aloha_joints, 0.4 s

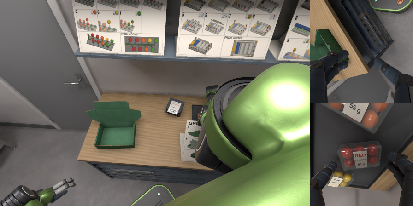R joints 60 35 38 -33 -92 -35, 293 -747 931, 0 -25 -97, 97 -25 7, 99, tips 0 -58 146, 12 58 147, -12 58 147. L joints 19 -10 116 -4 -100 -103, 404 254 1036, 14 -56 -82, -5 82 -57, 50, tips 0 34 145, 12 -33 146, -12 -33 146. Torso joints 835. Base. Head -36 53. Camera 93 -46 1832, 49 -35 -80, -59 -81 0
[0.334, -0.173, 2.021, -0.066, -1.747, -1.794, 0.40, 0.000, 0.034, 0.145, 0.012, -0.033, 0.146, -0.012, -0.033, 0.146, 1.052, 0.612, 0.656, -0.583, -1.605, -0.619, 0.79, 0.000, -0.058, 0.146, 0.012, 0.058, 0.147, -0.012, 0.058, 0.147, 0.835, 0.000, 0.000, 0.000, -0.628, 0.926]

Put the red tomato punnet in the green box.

[0.336, -0.173, 2.022, -0.066, -1.747, -1.795, 0.40, 0.000, 0.034, 0.145, 0.012, -0.033, 0.146, -0.012, -0.033, 0.146, 1.050, 0.675, 0.473, -0.586, -1.505, -0.550, 0.81, 0.000, -0.060, 0.146, 0.012, 0.059, 0.147, -0.012, 0.059, 0.147, 0.835, 0.000, 0.000, 0.000, -0.627, 0.926]
